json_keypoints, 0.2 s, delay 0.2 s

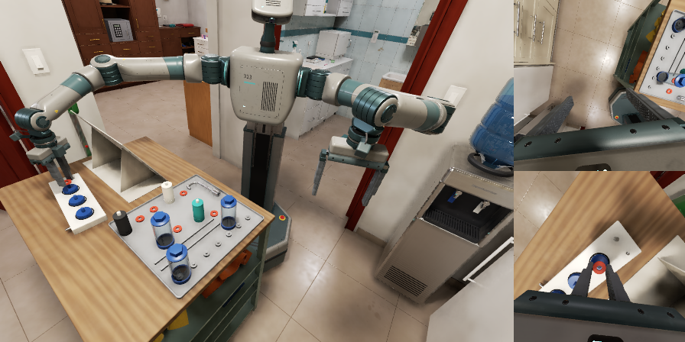R 588 -666 83, 0 0 -100, -99 -17 0, 31. L 587 345 298, 0 0 -100, 0 -100 0, 128. Base. Camera 1125 201 727, -79 -15 -60, -24 97 8
{"right": {"points": [587.5, -666.5, 203.0, 612.8, -661.9, 83.0, 562.7, -670.6, 82.9]}, "left": {"points": [587.2, 344.8, 417.7, 587.0, 270.8, 297.7, 586.9, 418.8, 297.8]}, "base": [0.0, 0.0, 0.000]}

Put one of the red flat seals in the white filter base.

{"right": {"points": [587.7, -665.4, 199.3, 609.0, -661.5, 79.4, 566.8, -668.9, 79.3]}, "left": {"points": [586.8, 344.8, 417.9, 586.7, 270.8, 297.9, 586.6, 418.8, 297.9]}}
